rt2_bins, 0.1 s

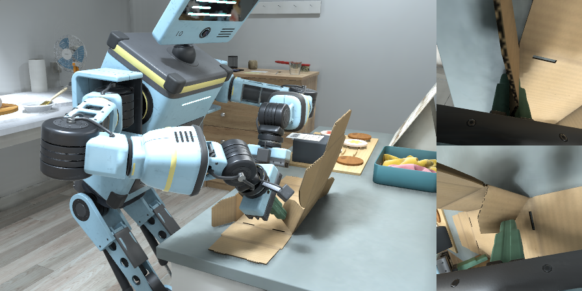R 511 -229 41, 25 64 -72, -2 -74 -67, 0. L 409 -66 18, 0 -34 -94, 100 -1 0, 3. Base. Camera 780 -1100 447, -42 87 -27, 90 44 1

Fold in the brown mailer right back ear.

0 126 122 128 129 132 131 255 128 128 128 128 128 128 254 128 128 128
